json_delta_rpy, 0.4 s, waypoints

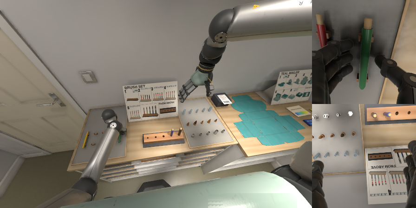R 494 -267 377, 0 0 -100, 0 100 0, 126, tips 0 -75 145, 23 74 147, 0 74 147, -23 74 147. L 517 208 26, 0 0 -100, 1 -100 0, 34, tips 0 26 145, 23 -25 147, 0 -25 147, -23 -25 147. Base. Head -8 48. Camera 133 -12 751, 66 -9 -75, -14 -99 0

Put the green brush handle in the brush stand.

{"left": {"position": {"x": -1.2, "y": -0.4, "z": 0.3}, "rotation": {"roll": -0.5, "pitch": -0.4, "yaw": 0.0}, "grip": 0.13, "thumb": {"thumb_x": 0.0, "thumb_y": -9.7, "thumb_z": 0.0}, "index": {"index_x": 0.0, "index_y": 9.7, "index_z": 0.0}, "middle": {"middle_x": 0.0, "middle_y": 8.3, "middle_z": 0.0}, "ring": {"ring_x": 0.0, "ring_y": 8.3, "ring_z": 0.0}}}
